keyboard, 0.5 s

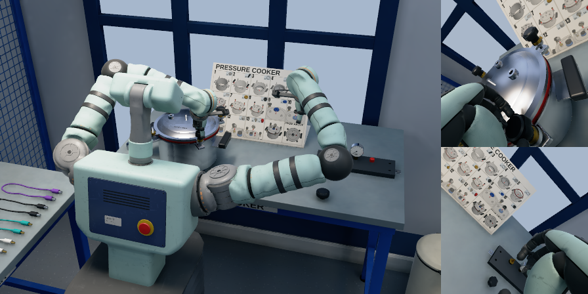R 250 783 1452, 0 100 0, 34 0 94, 28, tips 13 11 90, 13 67 91, 5 36 62. L -81 893 1552, 0 100 1, 31 1 -95, 21, tips 13 -15 91, 14 -60 92, 6 -37 63. Base. Camera 1924, -1 52 85, 100 1 0

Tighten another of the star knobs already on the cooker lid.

R> x1 L> d1 f1 k1 e23 x17 thumb 1 -9 -1 index 2 7 -2 middle 0 0 -4
